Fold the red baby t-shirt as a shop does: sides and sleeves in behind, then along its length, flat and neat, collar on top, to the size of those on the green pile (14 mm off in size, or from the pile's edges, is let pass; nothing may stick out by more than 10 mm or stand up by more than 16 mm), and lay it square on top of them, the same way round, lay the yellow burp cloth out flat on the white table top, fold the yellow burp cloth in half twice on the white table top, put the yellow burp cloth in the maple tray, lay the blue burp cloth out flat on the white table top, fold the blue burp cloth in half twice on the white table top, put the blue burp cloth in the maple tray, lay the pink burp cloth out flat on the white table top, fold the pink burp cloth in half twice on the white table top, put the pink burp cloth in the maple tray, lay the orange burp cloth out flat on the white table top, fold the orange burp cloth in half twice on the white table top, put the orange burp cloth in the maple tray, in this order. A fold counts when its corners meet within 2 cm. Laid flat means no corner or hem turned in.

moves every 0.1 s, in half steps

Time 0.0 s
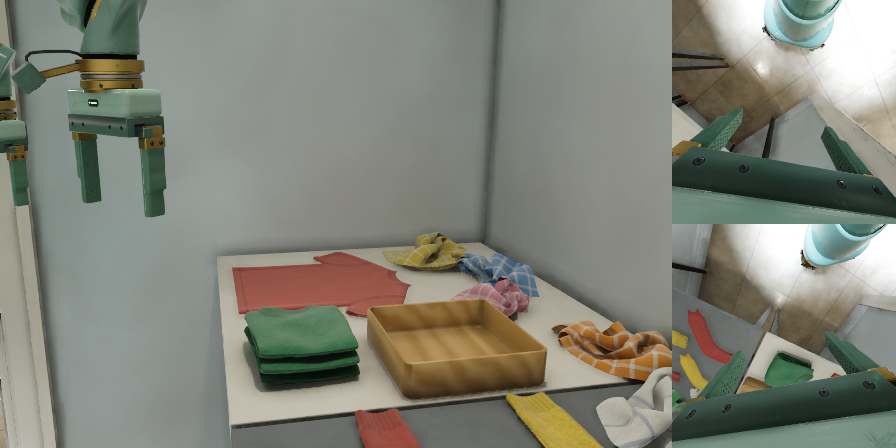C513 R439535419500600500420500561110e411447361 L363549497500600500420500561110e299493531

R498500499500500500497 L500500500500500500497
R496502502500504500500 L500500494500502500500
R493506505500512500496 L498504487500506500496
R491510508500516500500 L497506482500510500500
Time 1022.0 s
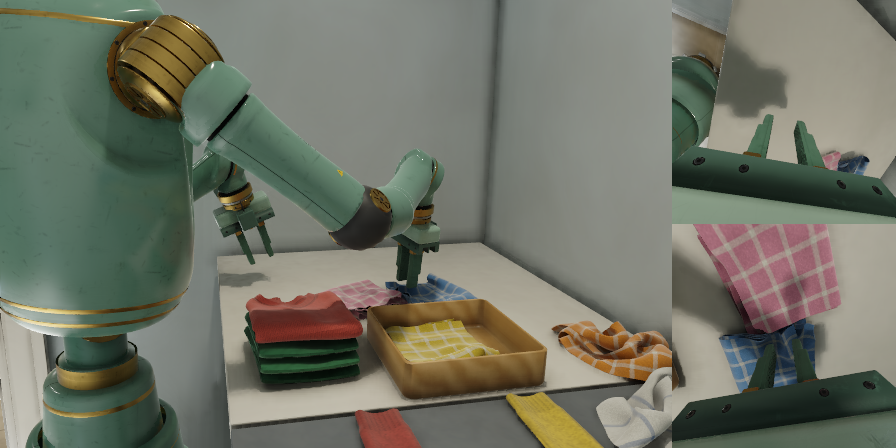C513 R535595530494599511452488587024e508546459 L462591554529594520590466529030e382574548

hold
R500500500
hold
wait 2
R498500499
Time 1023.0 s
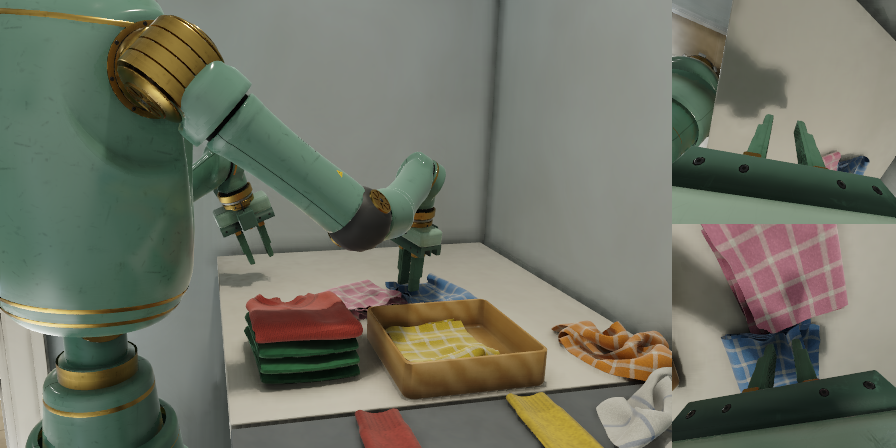C513 R535597529494599511451488587024e508547458 L462591554529594520590466529030e382574548

R500510497
R500510497
R500508500
R500508500
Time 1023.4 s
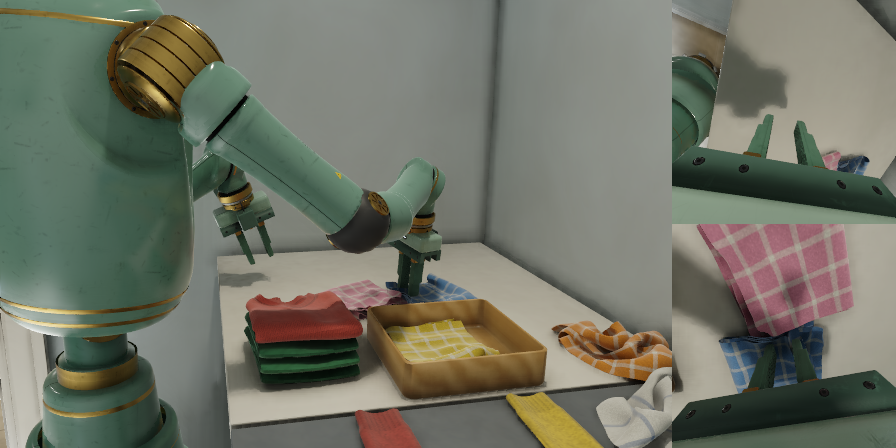C513 R535600529494599510452488587024e507547458 L462591554529594520590466529030e382574548

R500508500
R498508499
R500510497
R500498500
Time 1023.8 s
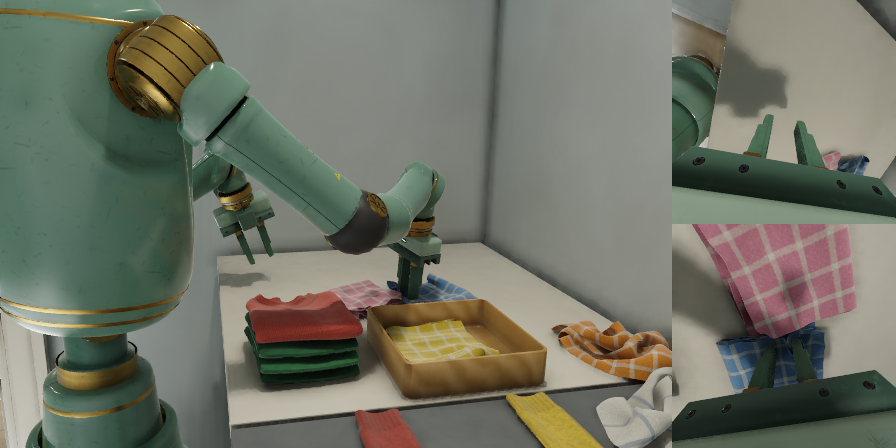C513 R535601529494599511451488587024e507548458 L462591554529594520590466529030e382574548

R500496500
hold
hold
hold
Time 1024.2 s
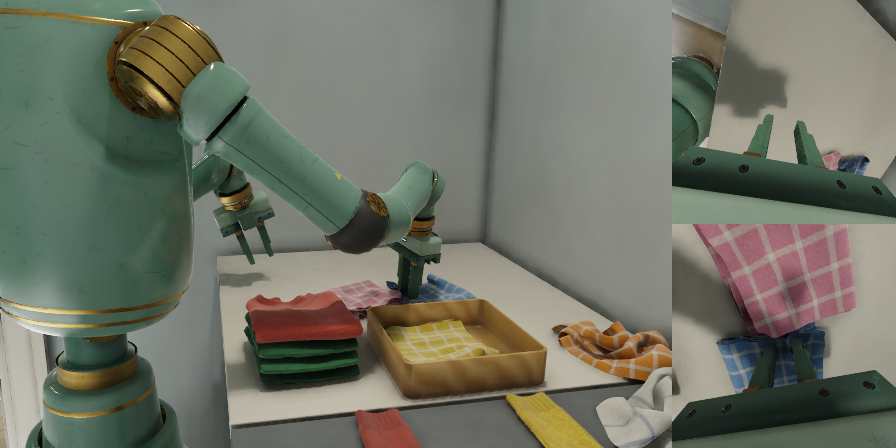C513 R535601529494599511451488587024e507547458 L462591554529594520590466529030e382574548

hold
R499500502499500502507
R496498505499500502513
R495498506
R493500505501500498506
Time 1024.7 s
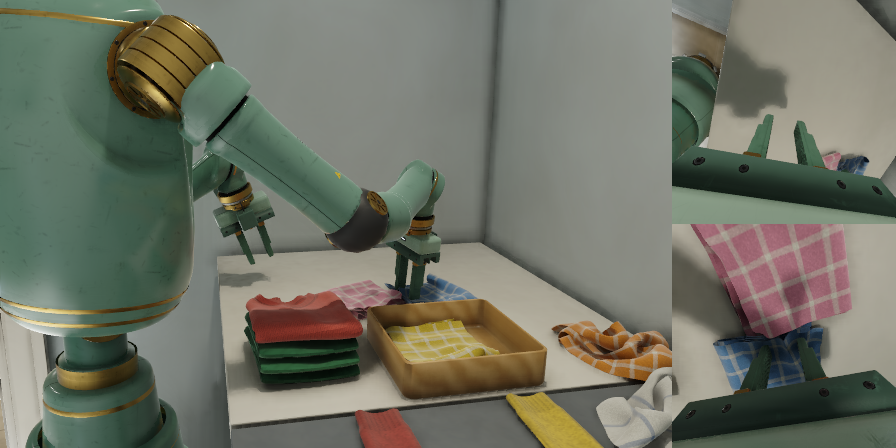C513 R535601530494599510452488587037e507547459 L462591554529594520590466529030e382574548

R495500506
R496500505
R496498505
hold
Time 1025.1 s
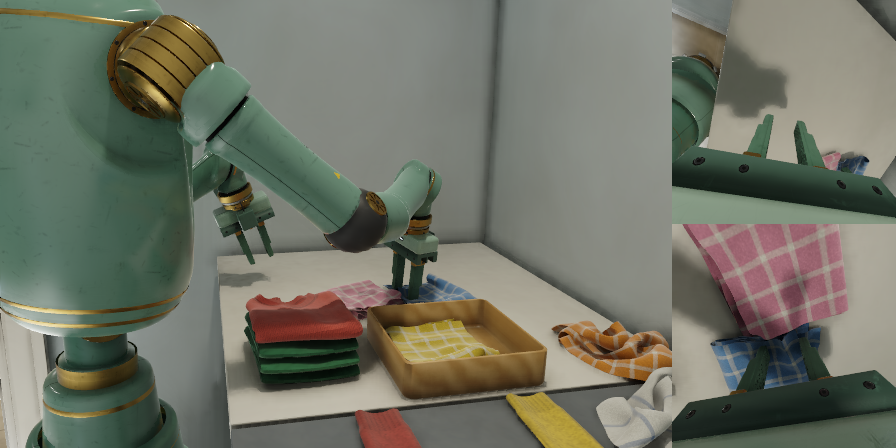C513 R534601531495599510452488587043e507547460 L462591554529594520590466529030e382574548

R500500500
hold
hold
R499488502496500499500
R499476502494500498500
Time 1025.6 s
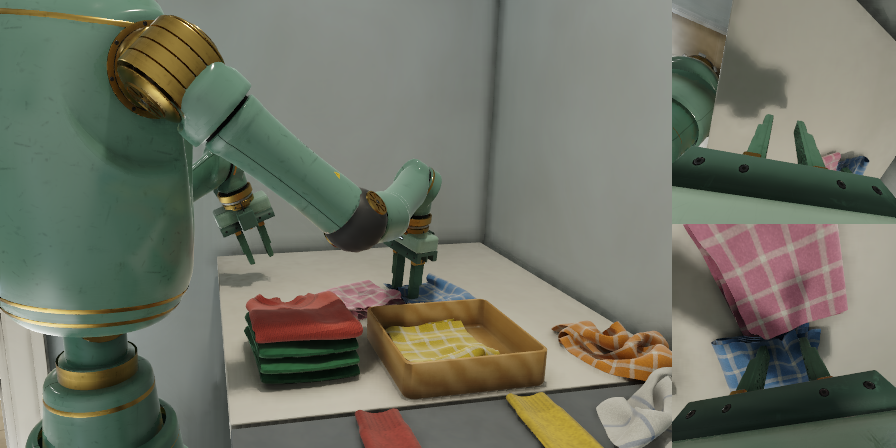C513 R534600531495599509451490587043e507547460 L462591554529594520590466529030e382574548

R500472500493500496500
R501476498493500496500
R500484500
R499494502498498499500
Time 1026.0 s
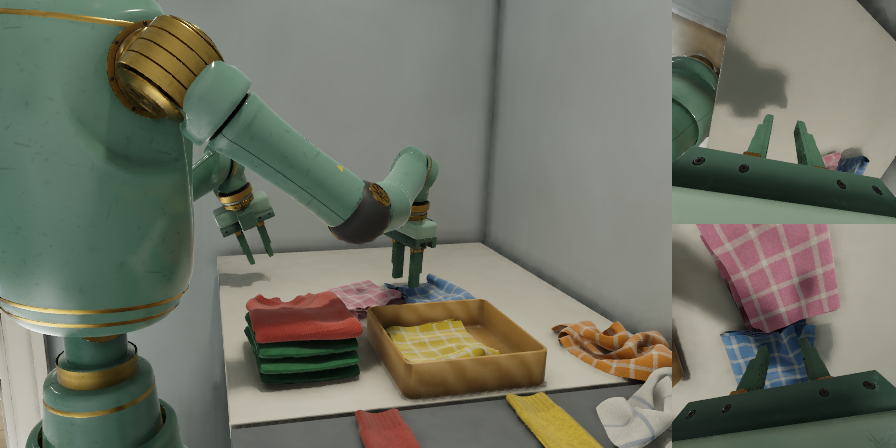C513 R534595531497600505451494587043e508545462 L462591554529594520590466529030e382574548

R500498500
R498498499500500500500
hold
R500500497500502500490
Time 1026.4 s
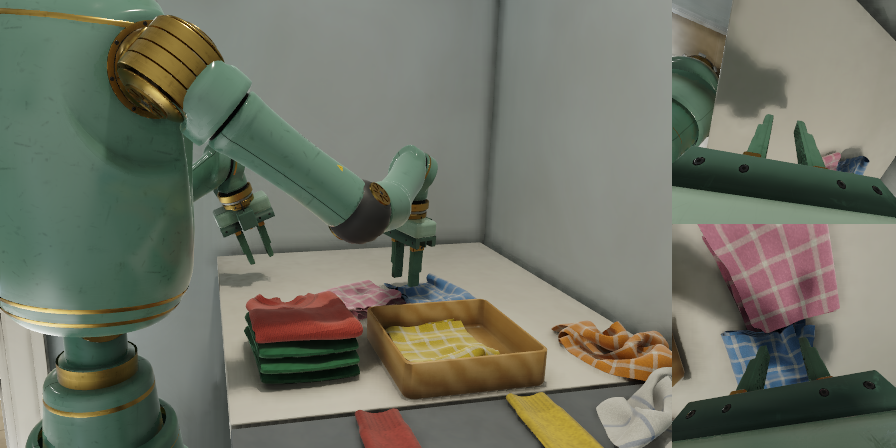C513 R534595531497600504451495587043e508545462 L462591554529594520590466529030e382574548

R501502496496506499500
R501504490494508498480
R502504488493510496500
R503504487493510496500
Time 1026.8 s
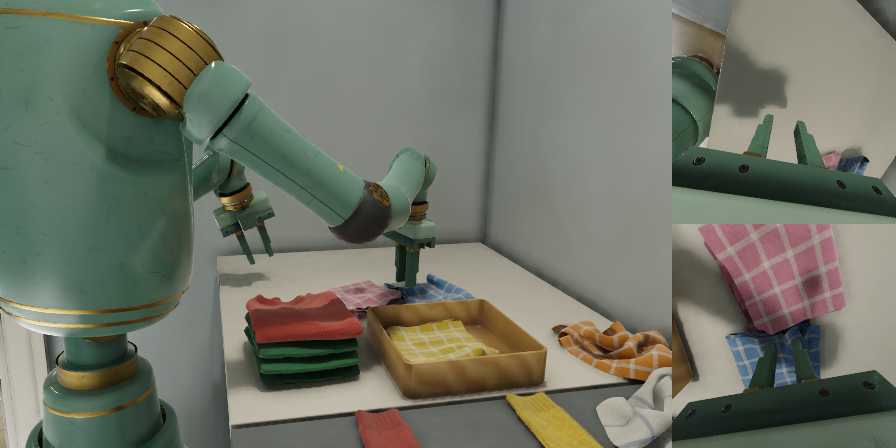C513 R534596529499600500456499590023e508545462 L462591554529594520590466529030e382574548

R501500493497506497500
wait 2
R500500500
hold
R500502500
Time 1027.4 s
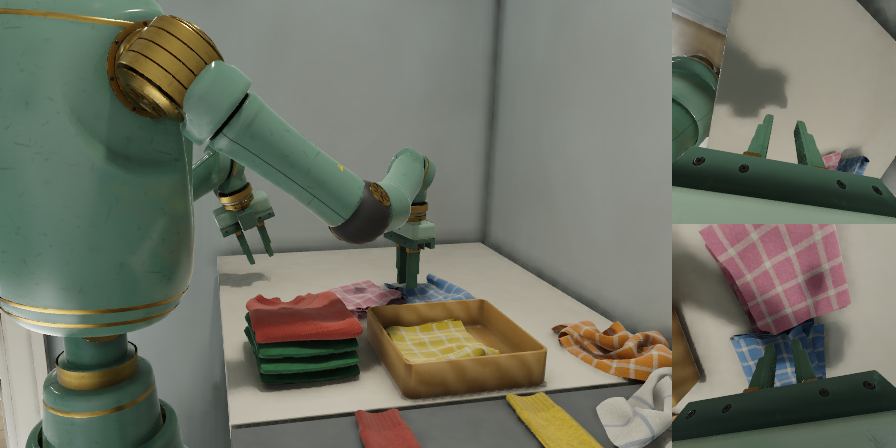C513 R535596528500600499458501591023e508545462 L462591554529594520590466529030e382574548

R500506500
R498510499
R498510499
R500508500
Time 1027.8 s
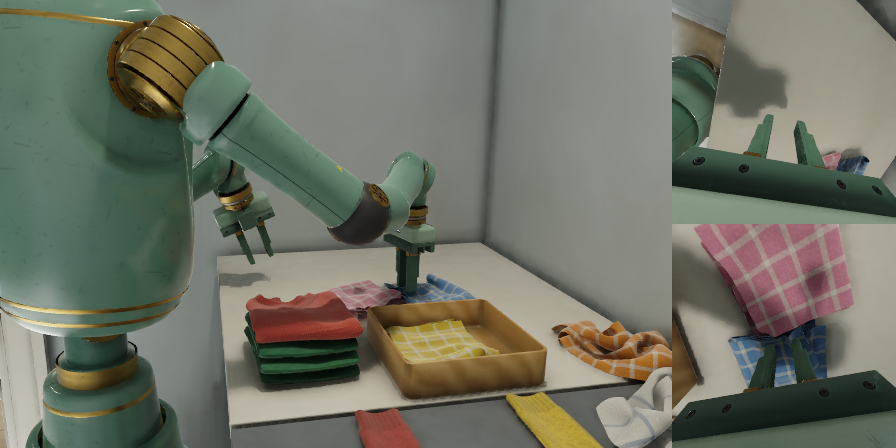C513 R535598528500600499458501591023e508545462 L462591554529594520590466529030e382574548

R500508500
R500510500
R500510500
R500508500498500499500
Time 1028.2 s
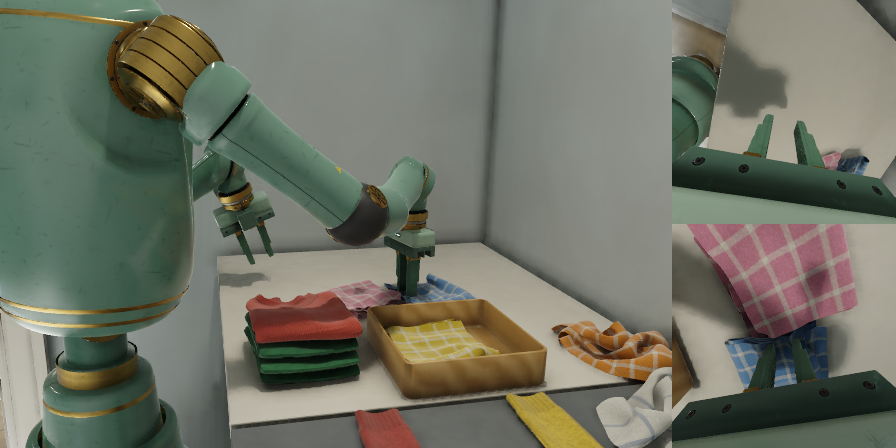C513 R535600529500600499458501591023e507546462 L462591554529594520590466529030e382574548

R498508499
R497508500
R500510500
R500498500
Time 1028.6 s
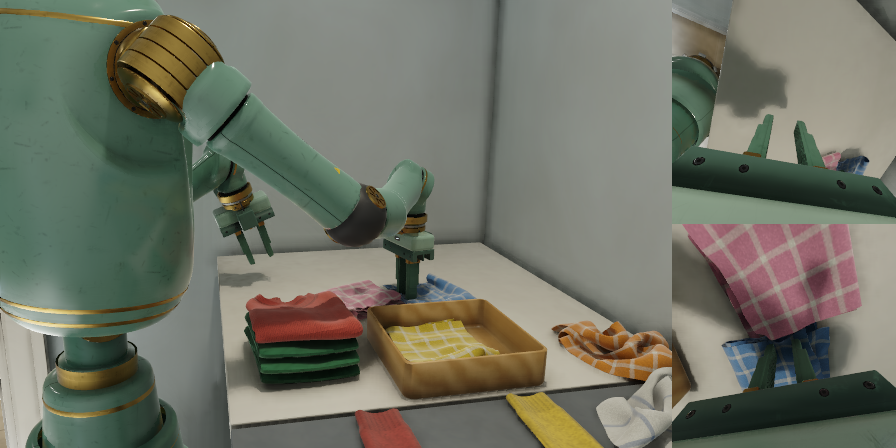C513 R535602529501600498458502591023e507546463 L462591554529594520590466529030e382574548

hold
hold
hold
hold
hold
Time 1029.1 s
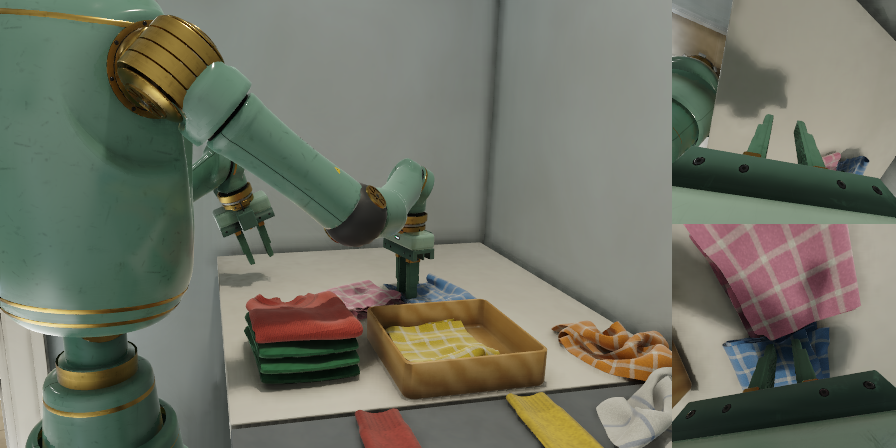C513 R535601529501600498458502591023e507546463 L462591554529594520590466529030e382574548

R497500503500500500508
R496502507500500500515
R495502509
R495500509500500500508
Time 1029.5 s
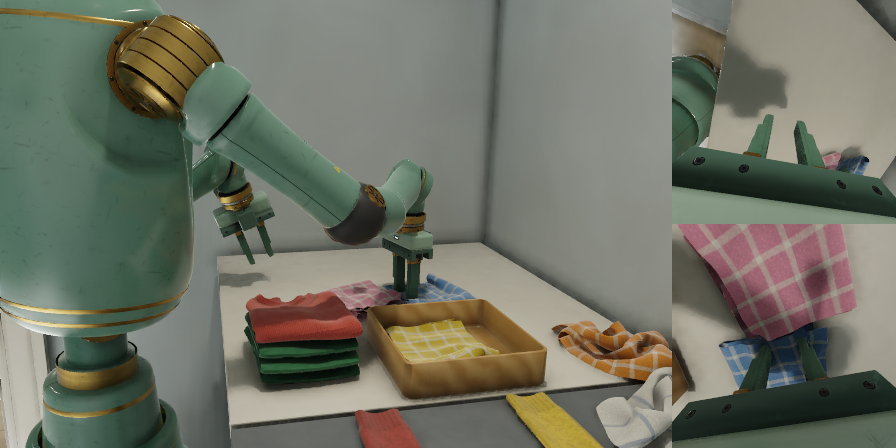C513 R534601530500600498458502591038e506546464 L462591554529594520590466529030e382574548

R495500506
R495500506500500500507
R495500506
R496500507
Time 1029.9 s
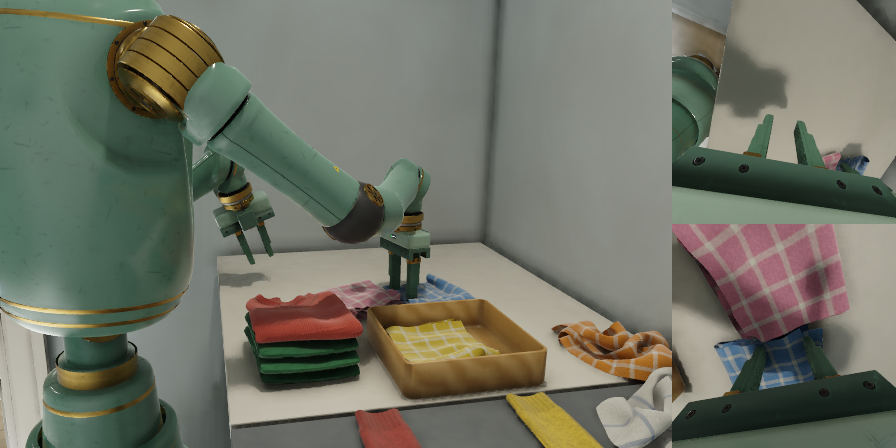C513 R533601531500600498458502591053e506546465 L462591554529594520590466529030e382574548

hold
hold
hold
R500486500504500501500
